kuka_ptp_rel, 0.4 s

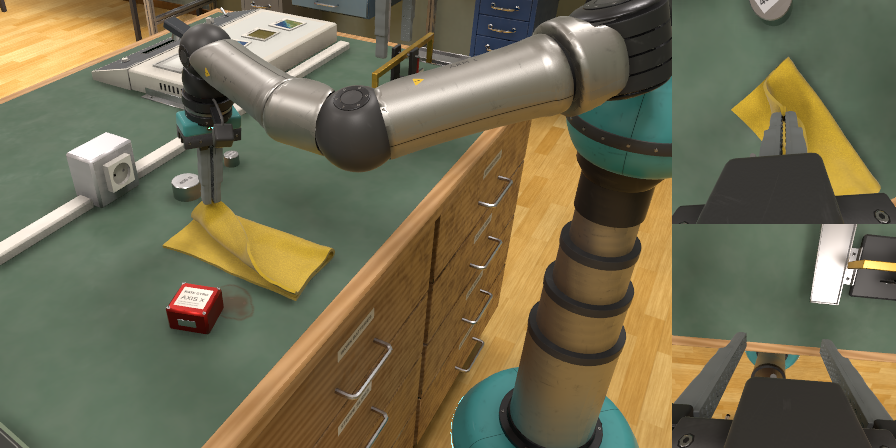R joints 100 26 -84 99 -79 99 -106, 388 -36 225, 0 0 -100, 0 -100 0, 80. L joints 69 47 -65 71 72 -88 -11, 517 301 72, 12 -1 -99, -53 -85 -6, 3. Torso joints 260. Camera -73 922 602, 42 -70 -57, -86 -51 0

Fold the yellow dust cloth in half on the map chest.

L: PTP_REL {A1 -2.43, A2 0.70, A3 2.04, A4 -10.32, A5 -1.37, A6 7.93, A7 -3.89}
L: GRIP(4.7)
